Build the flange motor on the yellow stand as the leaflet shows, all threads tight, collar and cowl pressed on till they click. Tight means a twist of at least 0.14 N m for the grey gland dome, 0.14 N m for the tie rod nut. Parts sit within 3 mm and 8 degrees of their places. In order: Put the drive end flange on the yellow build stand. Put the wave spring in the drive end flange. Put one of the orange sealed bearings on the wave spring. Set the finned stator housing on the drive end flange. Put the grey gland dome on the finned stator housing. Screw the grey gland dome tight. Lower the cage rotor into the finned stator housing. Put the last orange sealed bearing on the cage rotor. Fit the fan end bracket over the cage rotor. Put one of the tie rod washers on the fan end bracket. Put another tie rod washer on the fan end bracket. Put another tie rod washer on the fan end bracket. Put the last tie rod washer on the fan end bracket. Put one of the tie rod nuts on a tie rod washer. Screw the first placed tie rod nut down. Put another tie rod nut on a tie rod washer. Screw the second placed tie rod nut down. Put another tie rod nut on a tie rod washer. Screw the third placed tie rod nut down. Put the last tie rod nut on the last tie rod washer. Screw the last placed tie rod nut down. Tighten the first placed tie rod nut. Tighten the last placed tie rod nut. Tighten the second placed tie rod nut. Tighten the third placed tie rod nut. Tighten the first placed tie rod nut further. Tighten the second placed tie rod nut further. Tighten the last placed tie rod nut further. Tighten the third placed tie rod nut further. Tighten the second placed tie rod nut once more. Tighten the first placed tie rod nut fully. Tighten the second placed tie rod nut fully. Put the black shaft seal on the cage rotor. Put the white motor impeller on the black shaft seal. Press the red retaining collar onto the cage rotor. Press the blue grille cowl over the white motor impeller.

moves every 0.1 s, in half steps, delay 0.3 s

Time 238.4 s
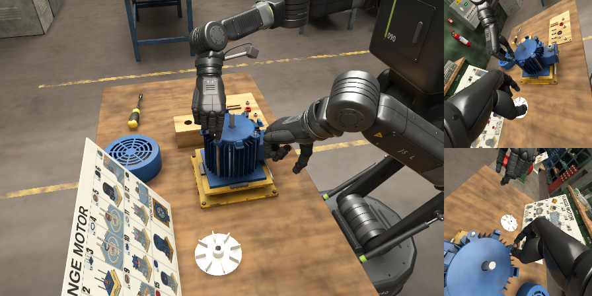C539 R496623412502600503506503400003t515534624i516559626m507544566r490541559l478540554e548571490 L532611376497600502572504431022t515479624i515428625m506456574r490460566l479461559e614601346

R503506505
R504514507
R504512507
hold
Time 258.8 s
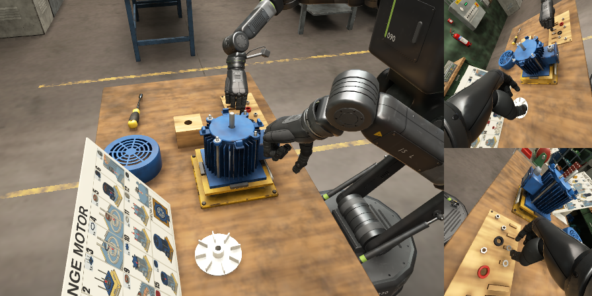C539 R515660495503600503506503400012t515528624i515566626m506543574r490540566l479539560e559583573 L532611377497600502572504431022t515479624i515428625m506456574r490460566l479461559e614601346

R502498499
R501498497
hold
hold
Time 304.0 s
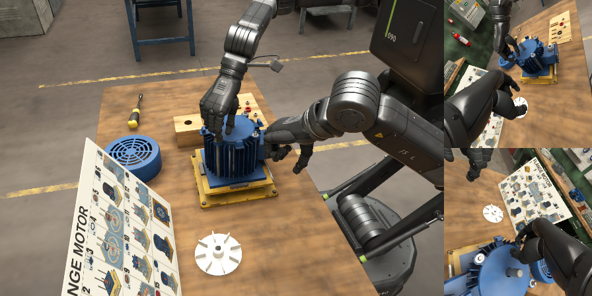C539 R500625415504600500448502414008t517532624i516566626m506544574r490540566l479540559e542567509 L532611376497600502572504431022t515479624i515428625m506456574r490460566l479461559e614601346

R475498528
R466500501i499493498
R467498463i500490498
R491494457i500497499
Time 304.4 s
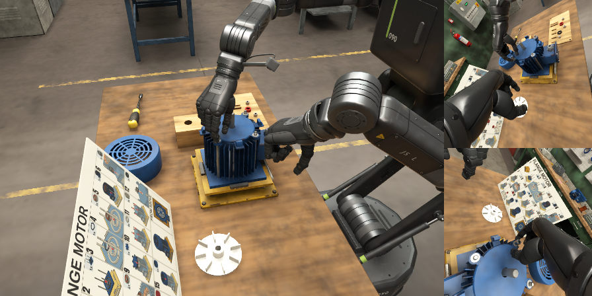C539 R496625416504600500448502414012t515531624i515570627m506544574r490540566l479540559e542568509 L532611376497600503572504431022t515479624i515428625m506456574r490460566l479461559e614601346

R513496479i500501500
R522498494
R519498493t505501500
R517498486t506503500
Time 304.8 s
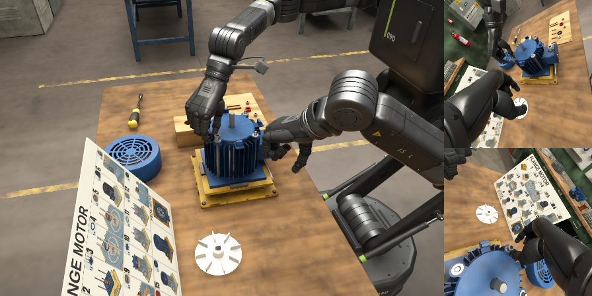C539 R492625411504600501448503415009t511529624i515562625m506544574r490540566l479540559e544570501 L532611376497600503572504430022t515479624i515428625m506456574r490460566l479461559e614601346

R517498486t507504500
R529498511t507507499
R536498542t505508499e484482565
R517498546t500503499
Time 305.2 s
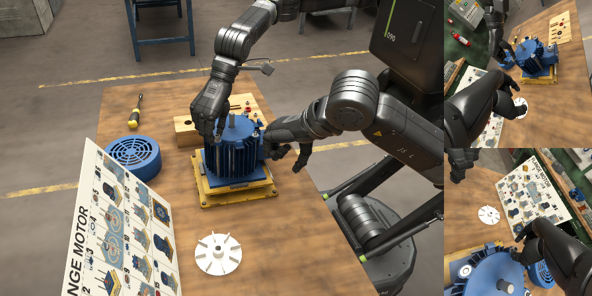C539 R495625410504600501448503415014t512525625i515563625m506544574r490540566l479540559e544570500 L532611377497600502572504430022t515479624i515428625m506456574r490460566l479461559e614601346

R494498526t498499500
R482500513t497498500
R477500516
R477500525i498500500
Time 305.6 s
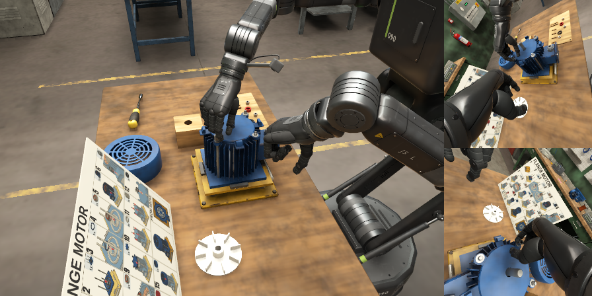C539 R500625415504600500449502414007t517532624i516563625m506544574r490540566l479540559e542567509 L532611377497600502572504431022t515479624i515428625m506456574r490460566l479461559e614601346

R474500527
R463502500
R462502466i500491498
R479500459i500497499
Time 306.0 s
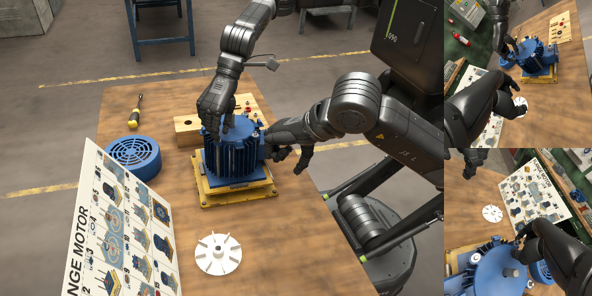C539 R497625415504600500449502414012t515530624i515570627m506544574r490540566l479540559e542568509 L532611376497600503572504431022t515479624i515428625m506456574r490460566l479461559e614601346

Ri500499500
hold
hold
R511496503
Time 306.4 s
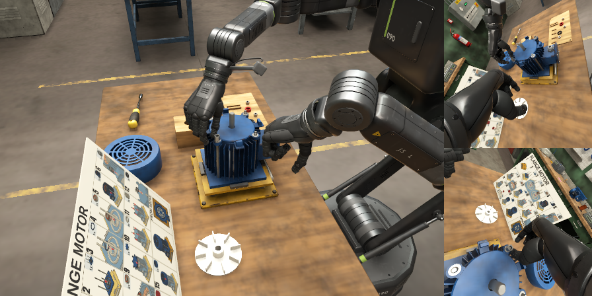C539 R490626411504600501448503415008t514530624i515563625m506544574r490540566l479540559e545571499 L532611377497600502572504430022t515479624i515428625m506456574r490460566l479461559e614601346

R521496500t502501501
R525496495
R525496490t505500501
R522494483t507502500
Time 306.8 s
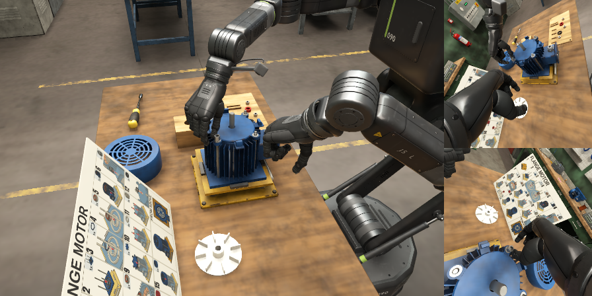C539 R492625411504600501448503415008t512530624i515563625m506544574r490540566l479540559e544570500 L532611377497600502572504431022t515479624i515428625m506456574r490460566l479461559e614601346

R521494484t508504499
R528496509t508507499
R531500542t504507498e485482562
R516500544t499501500
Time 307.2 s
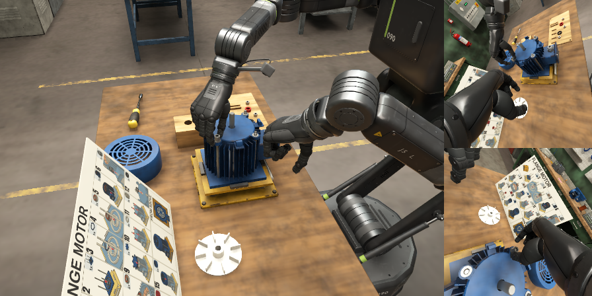C539 R495625410504600501448503415014t513524626i515563625m506544574r490540566l479540559e544570500 L532611377497600502572504431022t515479624i515428625m506456574r490460566l479461559e614601346

R493498525t497499500
R484498512t496498500
R478498515i499500500
R479498524i499500500
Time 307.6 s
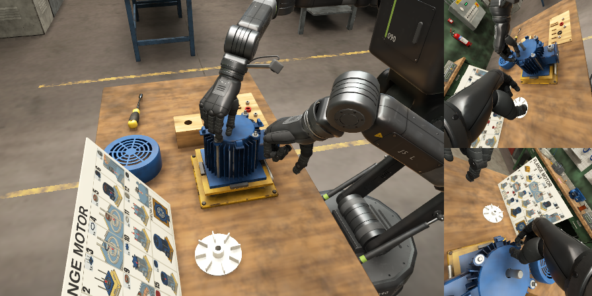C539 R499625414504600500448502414007t517531624i516563626m506544574r490540566l479540559e542567508 L532611377497600502572504431022t515479624i515428625m506456574r490460566l479461559e614601346

R477500527
R469500502i499494498
R467500466i500492498
R487498461i500497499
